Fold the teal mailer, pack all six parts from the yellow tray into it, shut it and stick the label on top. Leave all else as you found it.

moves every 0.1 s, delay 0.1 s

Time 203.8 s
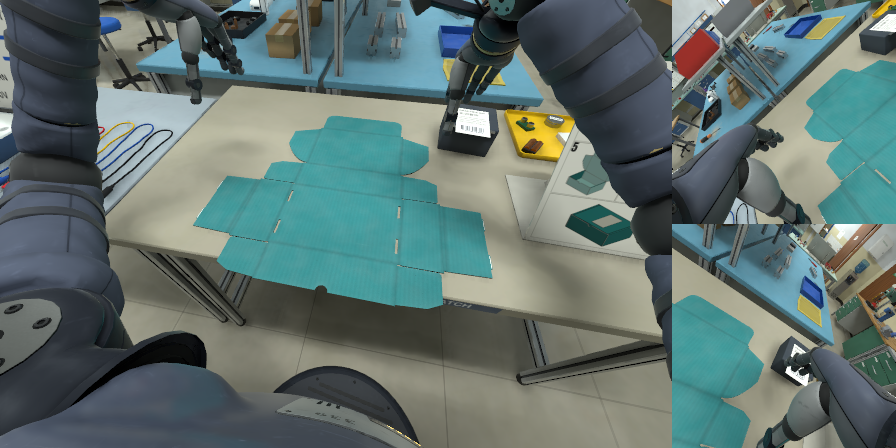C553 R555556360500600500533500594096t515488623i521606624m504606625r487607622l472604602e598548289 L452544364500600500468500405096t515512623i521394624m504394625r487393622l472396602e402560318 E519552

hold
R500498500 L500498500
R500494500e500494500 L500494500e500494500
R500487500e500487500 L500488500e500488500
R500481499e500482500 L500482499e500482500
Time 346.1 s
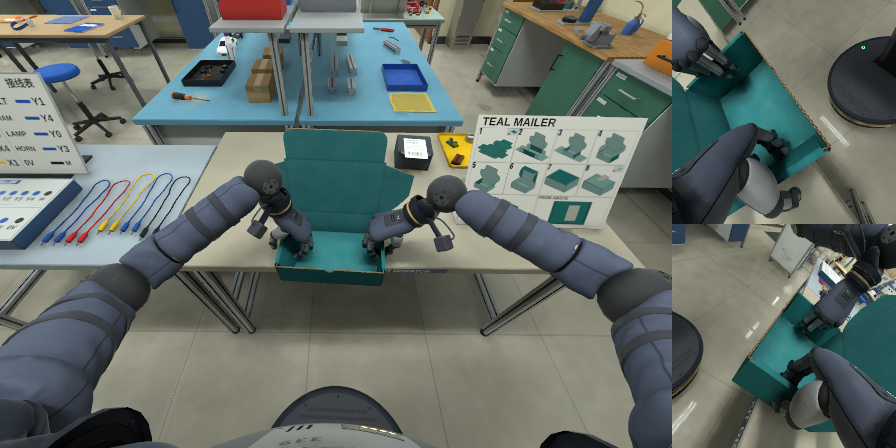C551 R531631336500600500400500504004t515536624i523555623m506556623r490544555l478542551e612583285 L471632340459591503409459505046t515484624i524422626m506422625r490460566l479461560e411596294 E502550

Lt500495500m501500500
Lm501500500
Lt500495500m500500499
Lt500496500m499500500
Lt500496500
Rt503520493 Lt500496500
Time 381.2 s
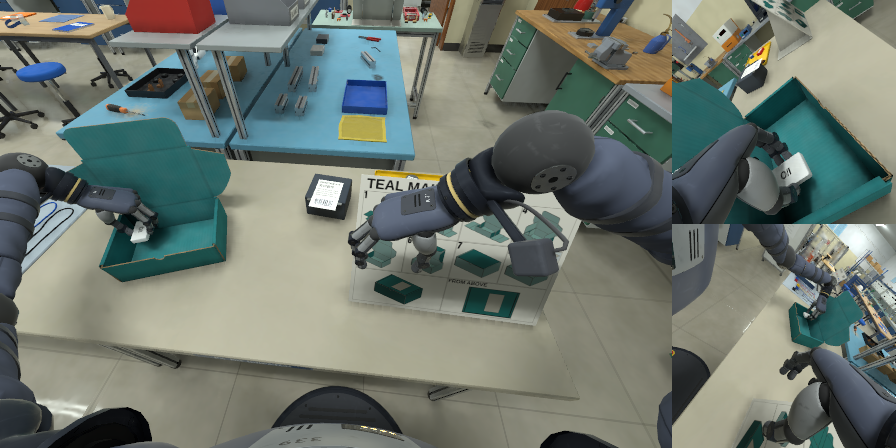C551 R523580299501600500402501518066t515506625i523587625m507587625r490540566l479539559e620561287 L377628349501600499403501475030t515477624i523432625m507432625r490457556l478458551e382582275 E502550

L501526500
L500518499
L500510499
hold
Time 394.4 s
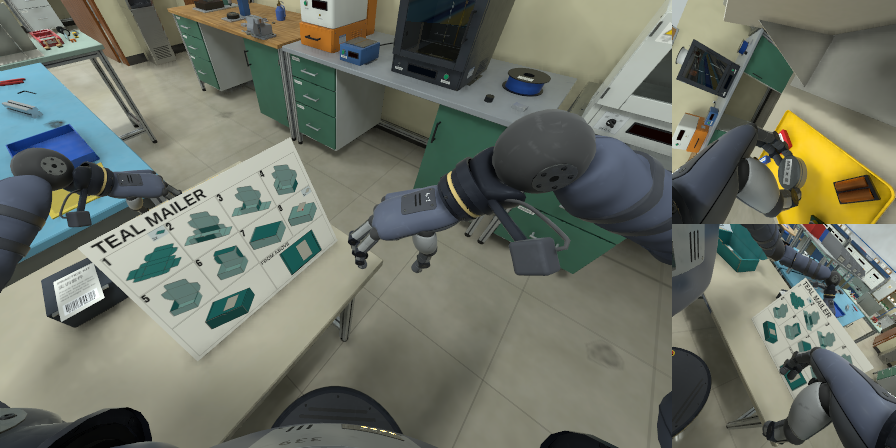C551 R523579299501600500402501518066t515506625i523587625m507587625r490540566l479539559e620560287 L397612352489596524409500458036t515482624i525430625m507432625r490458556l478458551e373580255 E502550

L515493471499518499500
L506498489
hold
hold
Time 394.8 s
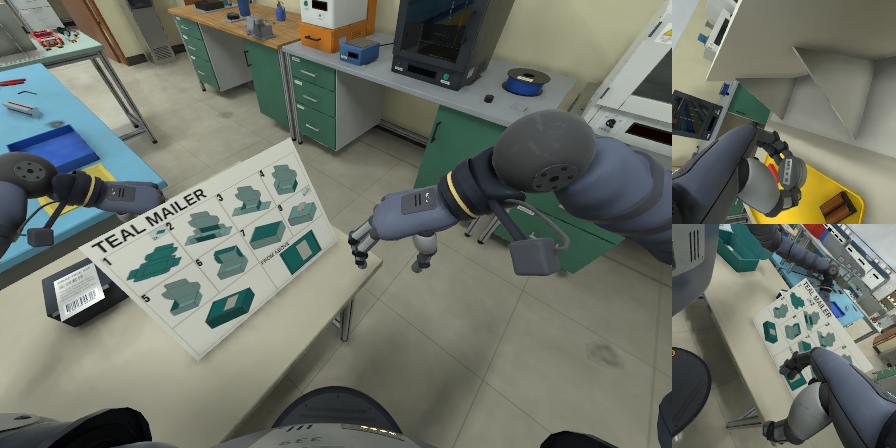C551 R523579299501600500402501518066t515506625i523587625m507587625r490540566l479539559e620561287 L403610342494597526403500478036t515482624i525430625m507432625r490458556l478458551e372578252 E502550

hold
Lt503476494i497514496r500499500
B500500501
B500500508
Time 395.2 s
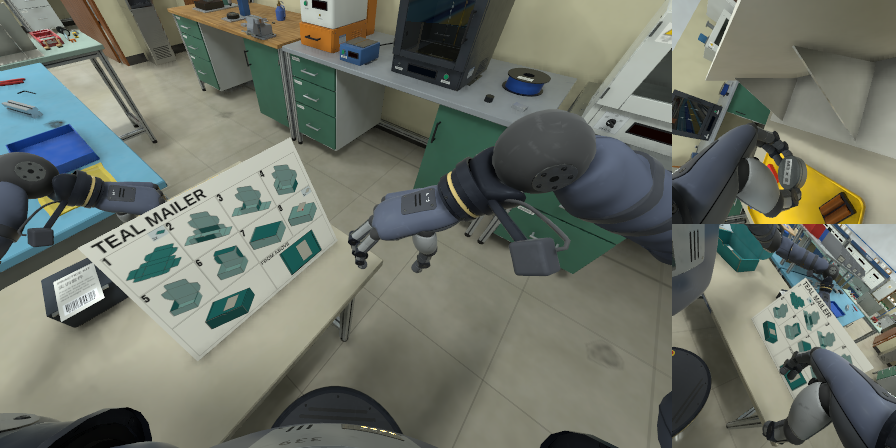C551 R523579299501600500402501518066t515506625i523587625m507587625r490540566l479539559e620560287 L403610342495597525403501477036t516482624i524430625m507432625r490457556l478458551e372578252 E502550

B500500518
B500500529
L498500499 B500500538
B500500547
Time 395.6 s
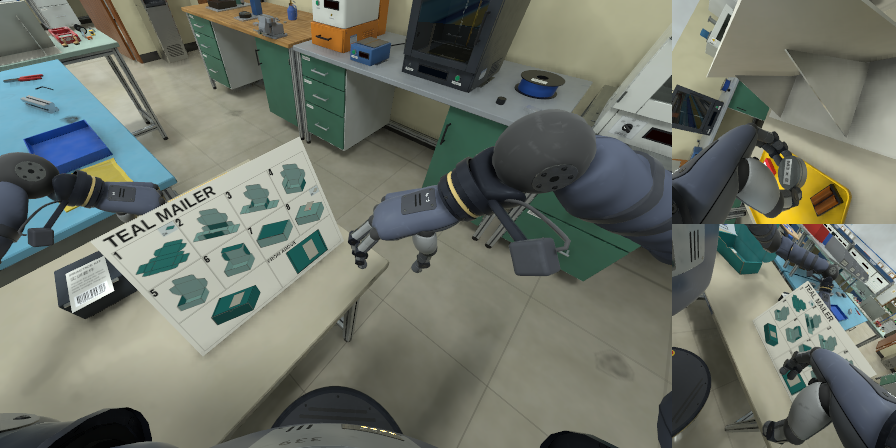C551 R523579299500600500402501518066t515506625i523587625m507587625r490540566l479539559e619560289 L403610342495597525403500477036t516482624i524430625m507432625r490457556l478458551e371578249 E502550

R499500500 L499499499 B500500555
B500500562
B500500569
L499500499 B500500574
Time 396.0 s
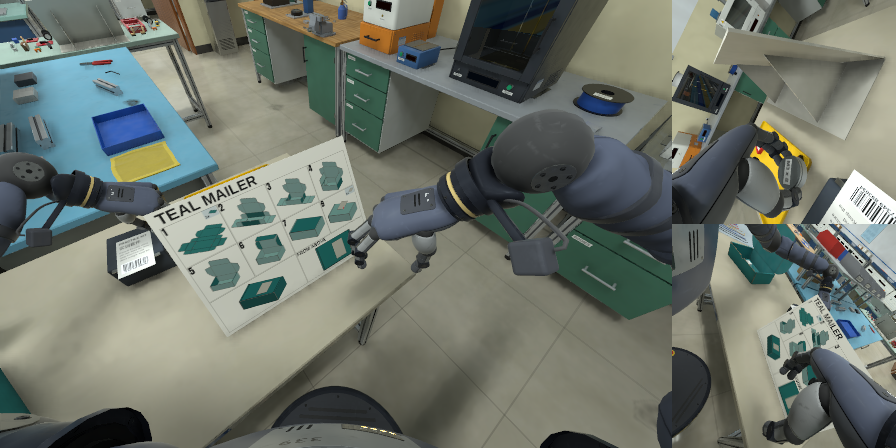C551 R523579299501600500402501518066t515506625i523587625m507587625r490540566l479539559e618561290 L403610342495597525403501477036t516482624i524430625m507432625r490457556l478458551e371578248 E502550

B500500577
B500500579
B500500581
B500500581
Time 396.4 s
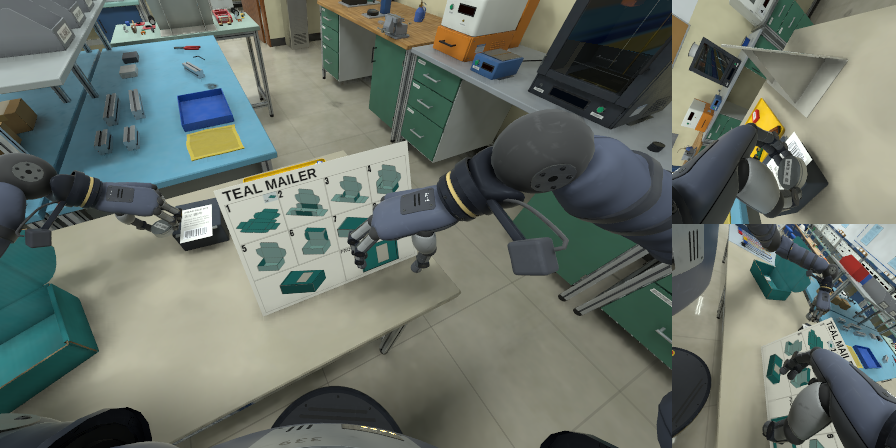C551 R523579299501600500402501518066t515506625i523587625m507587625r490540566l479539559e618561291 L402610342495597525403501477036t516482624i524430625m507432625r490457556l478458551e371578247 E502550

B500500580
B500500577
B500500573
B500500568
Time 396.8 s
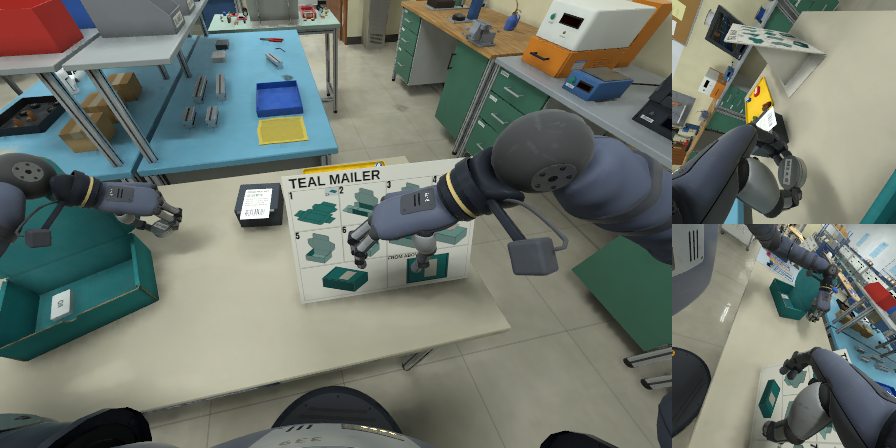C551 R523579299501600500402501518066t515506625i523587625m507587625r490540566l479539559e618561290 L403610342495597525403501477036t516482624i524430625m507432625r490457556l478458551e371578248 E502550

B500500562
B500500554
B500500545
L501499500 B500500537
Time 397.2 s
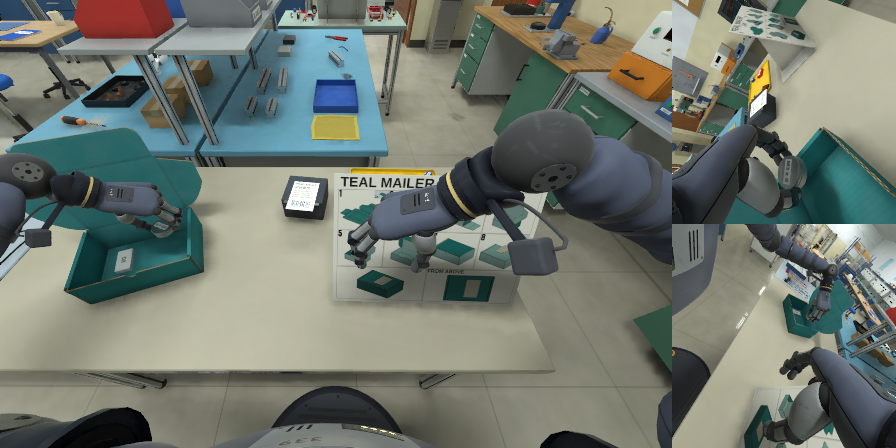C551 R523579299501600500402501518066t515506625i523587625m507587625r490540566l479539559e619560289 L403610342495597525403501477036t516482624i524430625m507432625r490457556l478458551e371578249 E502550

B500500528
L502500501t501476495 B500500518
R501500500 L502500501
hold
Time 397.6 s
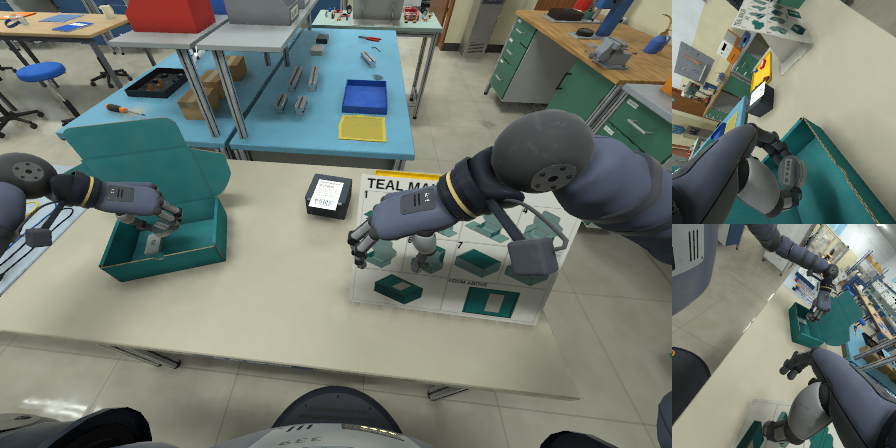C551 R523579299501600500402501518066t515506625i523587625m507587625r490540566l479539559e620560287 L403610342495597525403501477036t516482624i524430625m507432625r490457556l478458551e372578252 E502550

hold
hold
hold
hold
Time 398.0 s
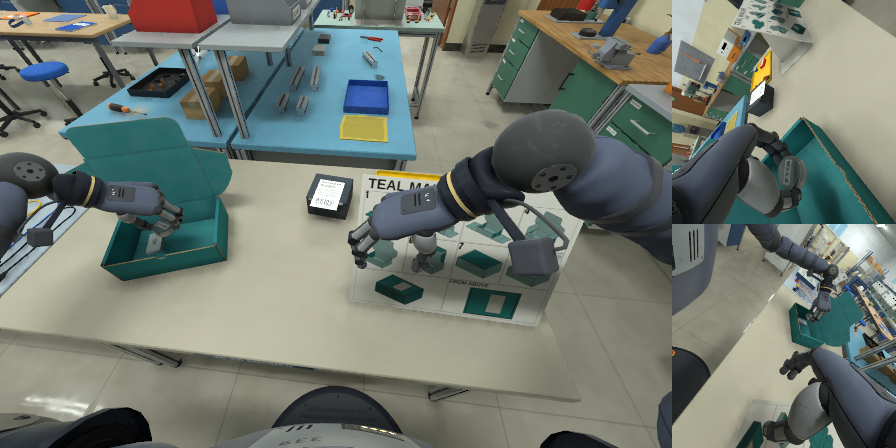C551 R523579299501600500402501518066t515506625i523587625m507587625r490540566l479539559e620561287 L403610342495597525403501477036t515483624i524430625m507432625r490457556l478458551e372578252 E502550

L489515501500499500500
L480531501500498500500
L484539500
L492539500
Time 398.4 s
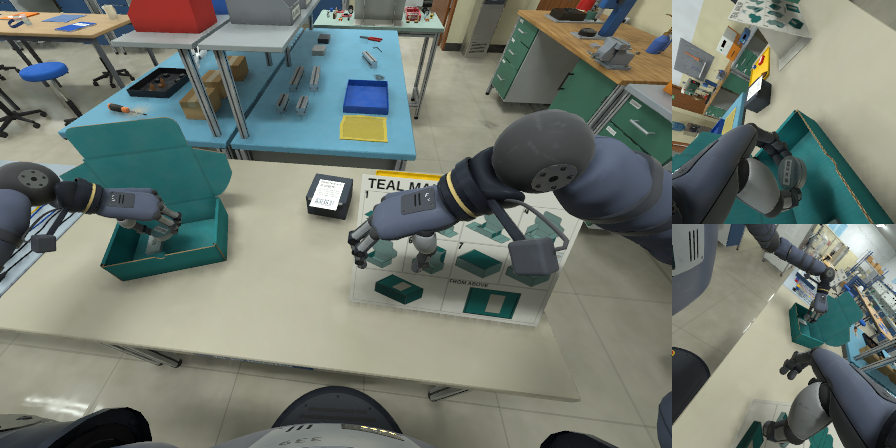C551 R523579299501600500402501518066t515506625i523587625m507587625r490540566l479539559e620561287 L398618342494597525403501476036t515483624i524430625m507432625r490457556l478458551e373582250 E502550

L498539499
L501536499
L502529499
L500520500
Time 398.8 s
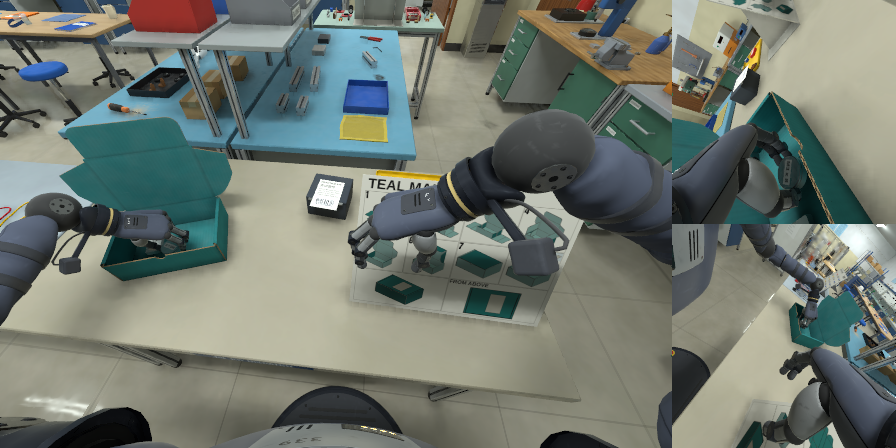C551 R523579299501600500402501518066t515506625i523587625m507587625r490540566l479539559e620561287 L397635342495597525403501476036t515483624i524430625m507432625r490457556l478458551e376588249 E502550

L500509500
hold
hold
hold
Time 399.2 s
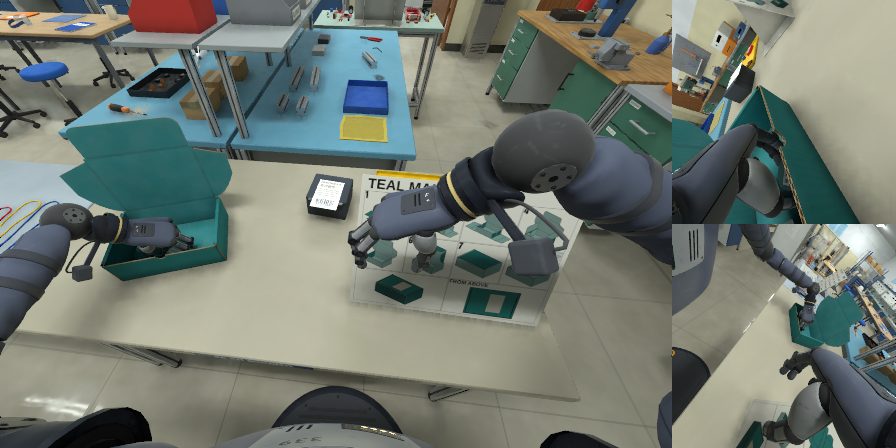C551 R523579299501600500402501518066t515506625i523587625m507587625r490540566l479539559e620561287 L397638342495597525403501476036t515483624i523431625m507433625r490457556l478458551e377589249 E502550

L500500500
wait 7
Lt501482497i499509498m500507498
Lt500495500i500503500m500502500
Lt500501500i500499500m500499500
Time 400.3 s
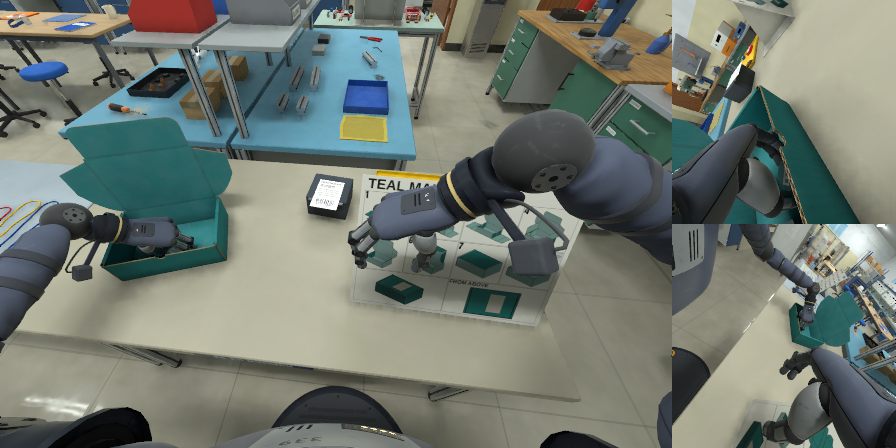C551 R523579299501600500402501518066t515506625i523587625m507587625r490540566l479539559e620561287 L397638342494597525403501476037t515483625i524431625m507432625r490457556l478458551e377589249 E502550

Lt500502500i500498500m500498500
Lt500502500i500496500m500496500
Lt500503500i500494500m500495500
Li500492500m500492500r500500503l500501501
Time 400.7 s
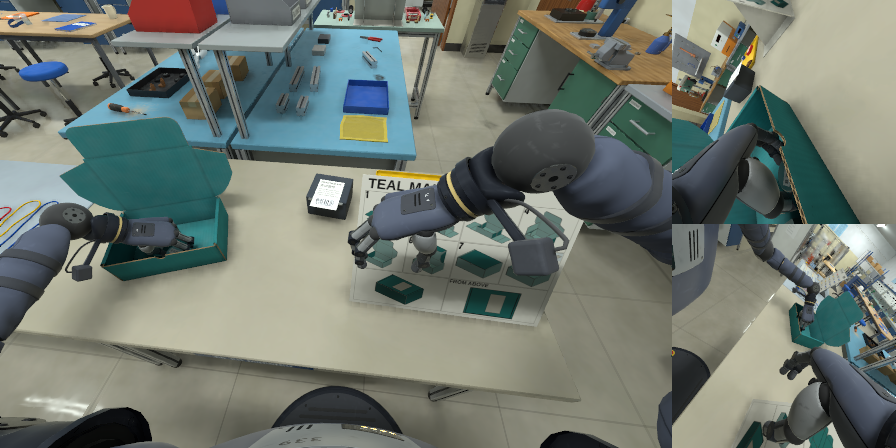C551 R523579299501600500402501518066t515506625i523587625m507587625r490540566l479539559e620561287 L397638342494597525403501476043t515487625i524429625m507429625r490457556l478458551e377589249 E502550

Lt500500499i500492500r500502506l501502505
Lt500497500i500493500r500504505l500501504
Lr500502505l500501503
L500495500t500498500r500501504l501502503
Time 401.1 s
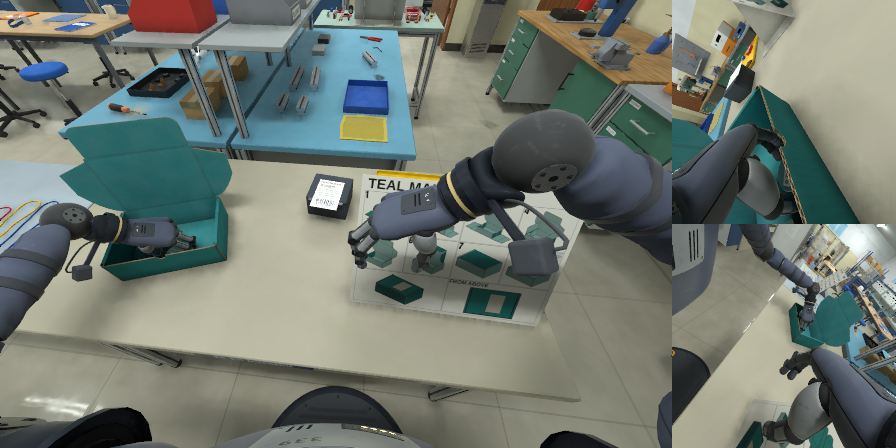C551 R523579299501600500402501518066t515506625i523587625m507587625r490540566l479539559e620561287 L397638342494597525403501476050t515487624i523420625m507422625r490460562l478460555e377589249 E502550

L500478499r500499503l501501503
L500460498i500502501r500500502
L500452497i500503500l500500501
L500451494499500500500i500503500l500500501
